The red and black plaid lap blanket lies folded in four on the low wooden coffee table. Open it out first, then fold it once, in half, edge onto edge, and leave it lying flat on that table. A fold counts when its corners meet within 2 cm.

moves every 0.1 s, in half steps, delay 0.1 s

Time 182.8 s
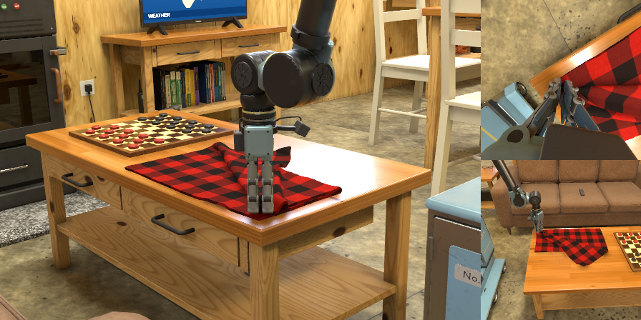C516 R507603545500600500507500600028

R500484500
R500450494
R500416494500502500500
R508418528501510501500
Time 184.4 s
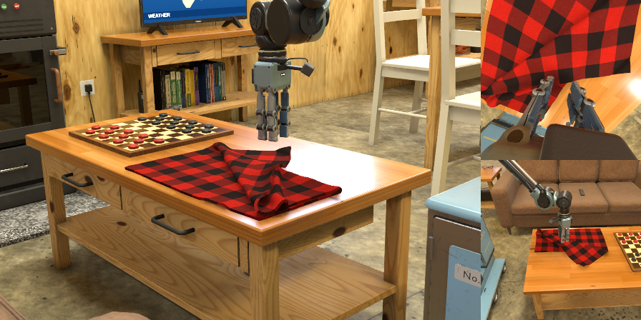C516 R518584617500600499561501580036

R523510639501532501500
R523510639503532500500
R522510638503532500500
R520512639503532500500
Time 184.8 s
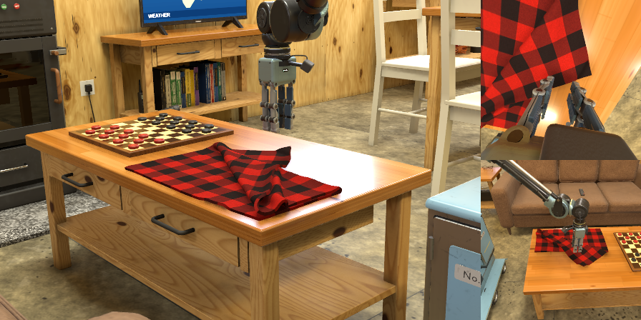C516 R522585645500600499576501564036

R522510629503530500500
R514508586503518500500
hold
hold
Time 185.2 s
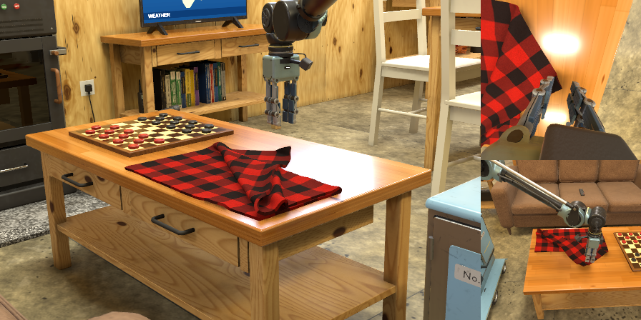C516 R524587662500600499584500553036

hold
hold
R512538483497496506500
R523576466494492511500
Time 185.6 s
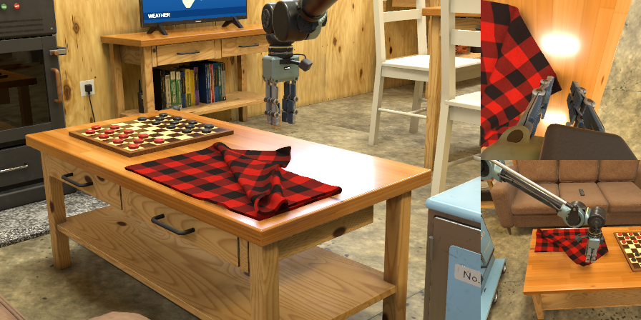C516 R525591660498600499584502555036

R525594468493492510500
R513580482494494506500
R503558494497498503500
R501534499499500501488
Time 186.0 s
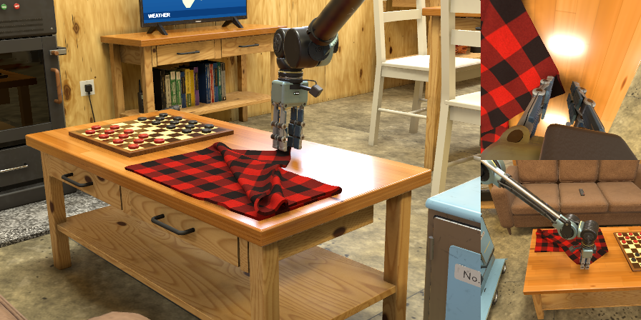C516 R528605657494600496581507558036

R497514497
R490508493500500500478
R487508493
R487508493500500500493
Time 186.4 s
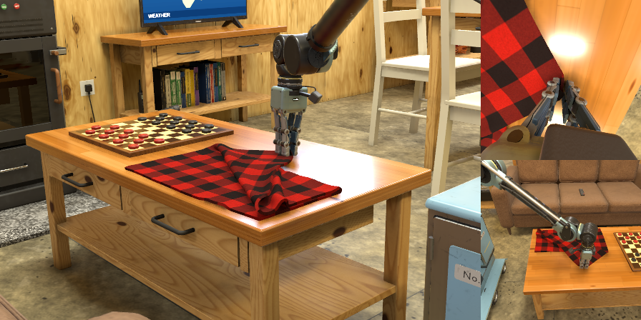C516 R527606656494600496582507557011

R487508493500500500494
R489508491
R492508494
hold
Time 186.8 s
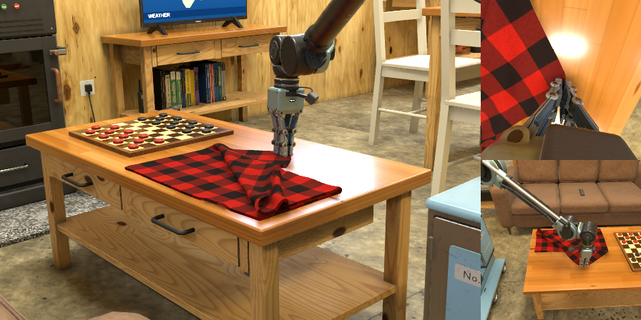C516 R525606654494600496582507557004

hold
R483470488503508494500
R466432477507514487500
R454406467506518489500
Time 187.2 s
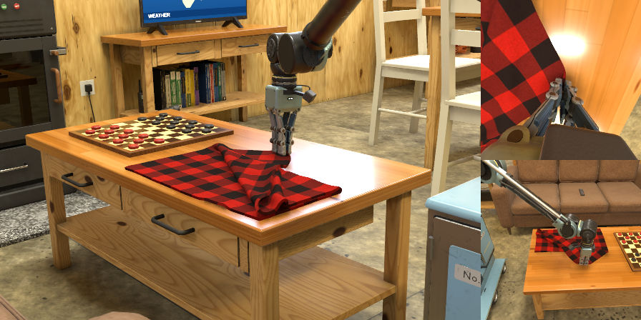C516 R520598651499600499585501552004

R452408465503520494500
R441420459500522500500
R429436452500520500500
R420458449500520500500
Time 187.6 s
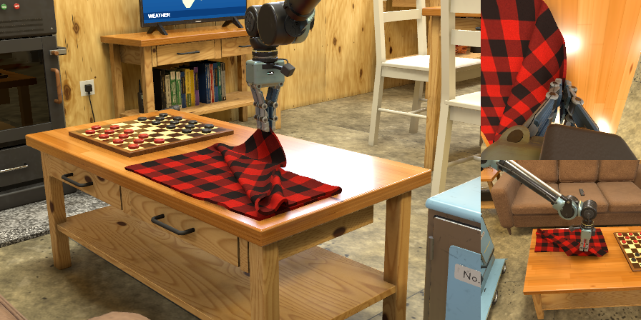C516 R510584644500600500591500541004

R412478446500520500500
R405494448500520500500
R403502452499520501500
R400504457499520501500
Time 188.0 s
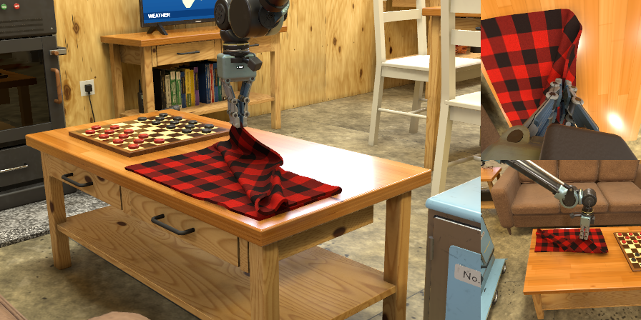C516 R489582632500600500596500527004

R399504462499520501500
R396500470500520500500
R396496479501522501500
R393492487500522503500
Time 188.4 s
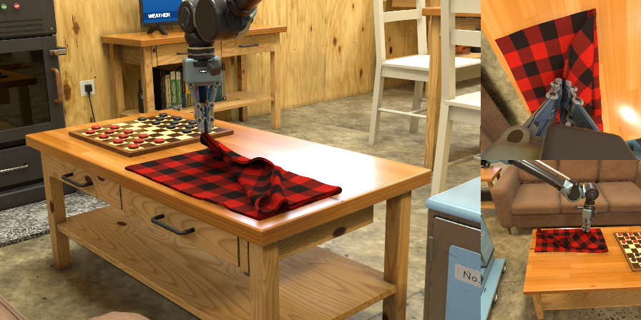C516 R471582626501600500599499514004

R393490493500520503500
R394498505499520501500
R395508513501520501500
R409528521504520504500
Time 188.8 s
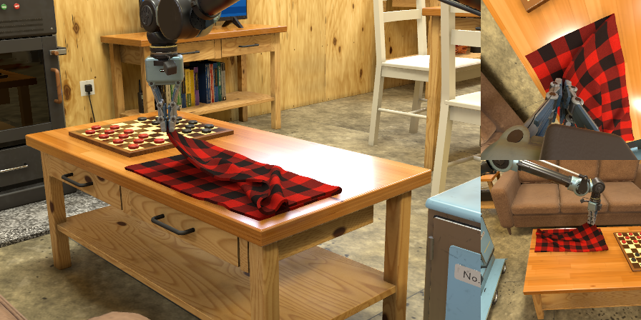C516 R447582626501600500600499498004

R428538523506516506500
R462530518504510507500
R484512507
R501500504
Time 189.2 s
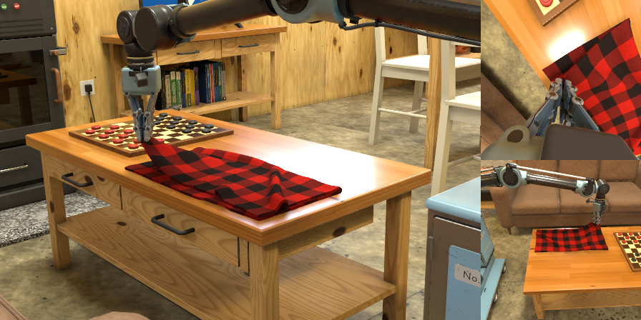C516 R439587629498600502600502492004

hold
hold
hold
R491520506506500506500
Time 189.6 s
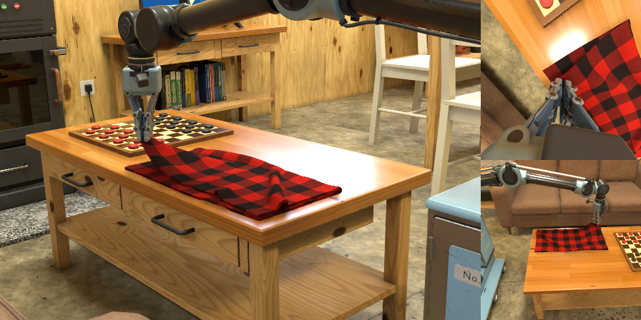C516 R439587629497600503600503492004

R481540510513500510500
R474554511517500514500
R474550511515500516500
R474550514515500516500
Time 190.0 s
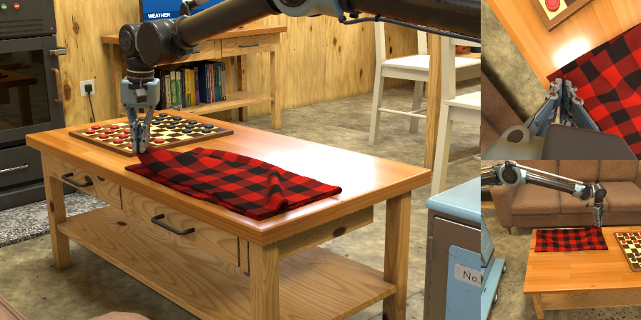C516 R434598631488598513599513493004

R476546512514500514514
R484526507510500510500
R497502503504500504525
R501486501500500500500
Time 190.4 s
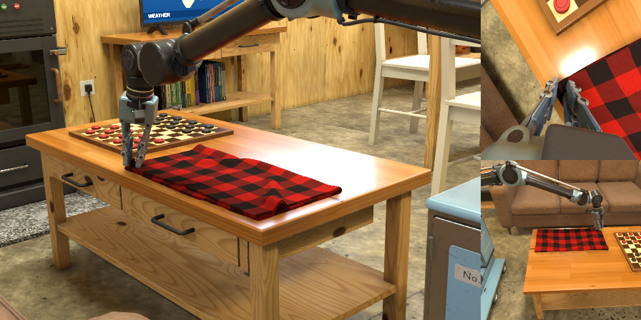C516 R431602632482597518598519494029

R501480501497500497500
R494450503496500496500
R494418508494500494500
R512404524494500494500
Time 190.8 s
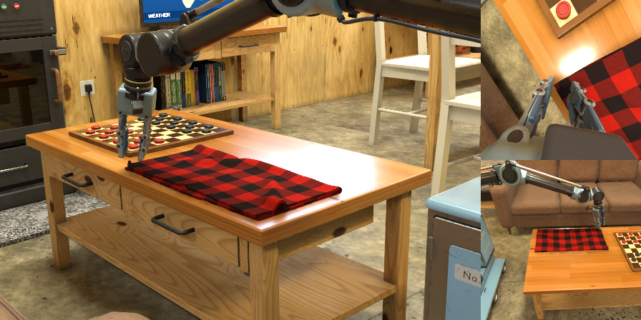C516 R431591633486598515599515494036

R536418537496500496500
R535448530
hold
R501498501
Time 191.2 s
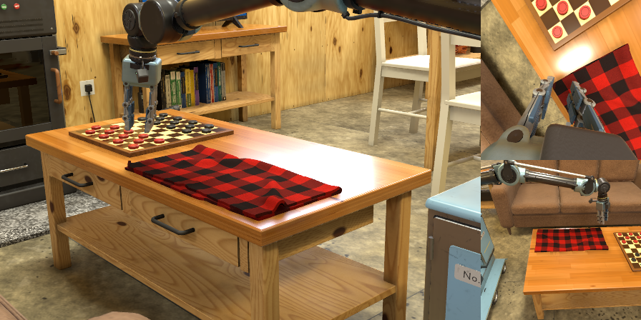C516 R435582638487598514599514494036

hold
hold
R511520495497500497500
R521540488494500494500
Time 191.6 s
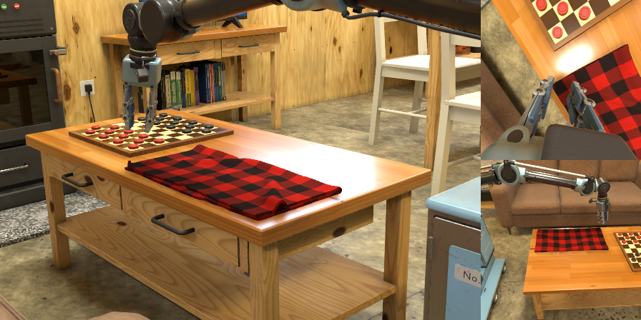C516 R437584637488598513599513493036

R526552483493500493500
R524548485492500494500
R517530489
R509512497
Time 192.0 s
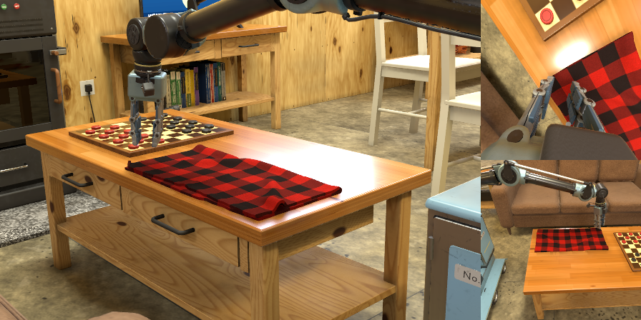C516 R440592635491599509599510493036

R501498499499500499500
hold
hold
R490520504506500506478
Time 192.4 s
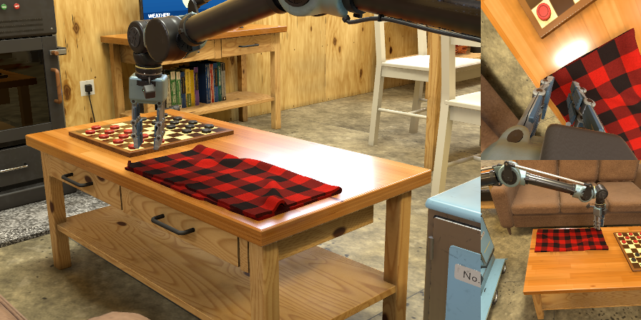C516 R441592635492599509599509493036

R479542507511500509464
R472552505514500512500
R472544502513500513500
R473532501513500513500
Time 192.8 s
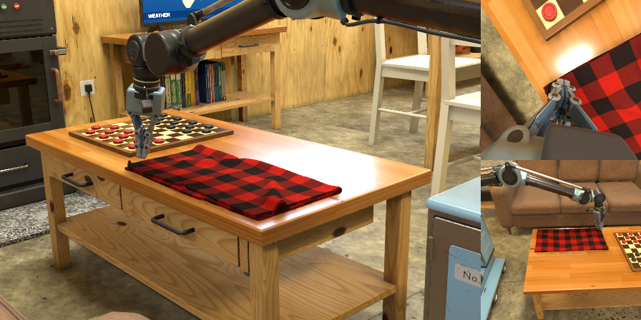C516 R435602635484597518598518494000

R473518501511500511500
R473506501510500510500
R475502502508500509500
R476504501508500509500
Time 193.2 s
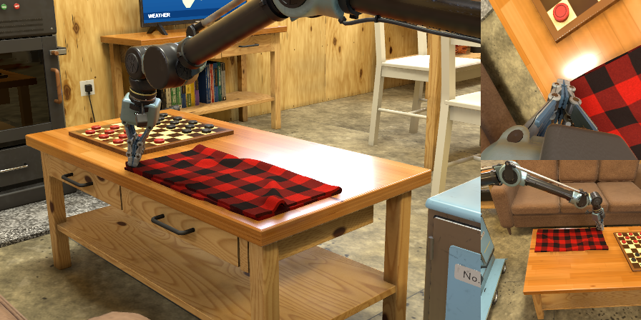C516 R430604636478595523597524495000

R480502503508500509500
R487480501501500501500
R500454503493500496515
R528442500485500487500
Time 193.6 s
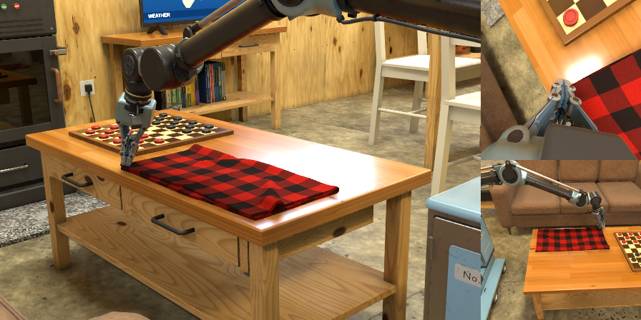C516 R428599636477595523597524495005

R558446499479500481530
R576450496475500477500
R579456496475500477500
R554470498483500483500
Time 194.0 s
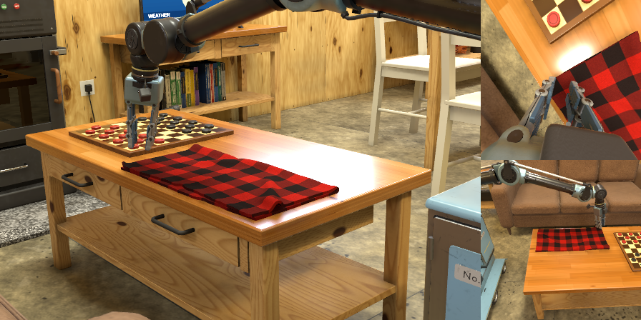C516 R440590635490599510599510493030

hold
hold
R503500500
hold
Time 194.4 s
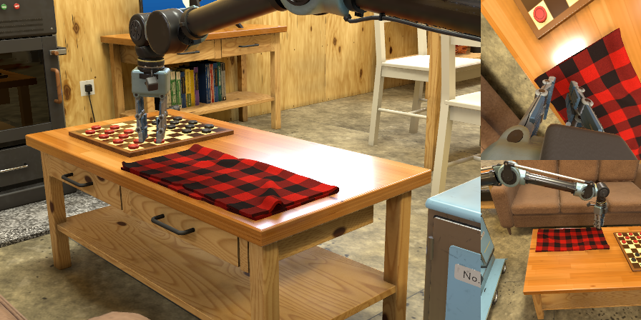C516 R443589635494600507600506493030

hold
R522496473497496497510
R545490446496490496500
R561486427494486494519
